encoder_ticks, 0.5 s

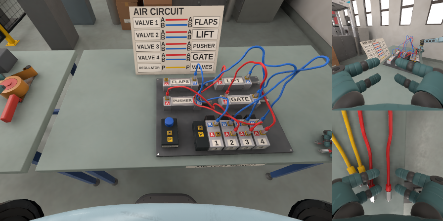R joints -27 66 21 76 66 -76 162, 314 -641 817, 0 -9 -100, -100 3 0, 27, tips 19 -21 109, 19 21 109, -19 22 109, -19 -19 108. L joints -12 50 41 88 137 -89 18, 415 424 1123, 49 -87 0, -87 -49 1, 26, tips 19 21 109, 19 -21 109, -19 -21 109, -19 21 109. Torso joints 724. Base. Head 0 57. Camera 121 0 1411, 54 0 -84, 0 -100 0
1743,2803,2283,2918,2802,1183,3887,27,19,-21,109,19,21,109,-19,22,109,-19,-19,108,1913,2613,2514,3046,3606,1032,2256,26,19,21,109,19,-21,109,-19,-21,109,-19,21,109,724,0,0,2048,2048,2698

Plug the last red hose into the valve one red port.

1747,2801,2274,2912,2801,1190,3886,27,19,-21,109,19,21,109,-19,22,109,-19,-23,111,1914,2613,2513,3046,3606,1033,2257,26,19,20,109,19,-22,109,-19,-22,109,-19,22,109,724,0,0,2048,2047,2697
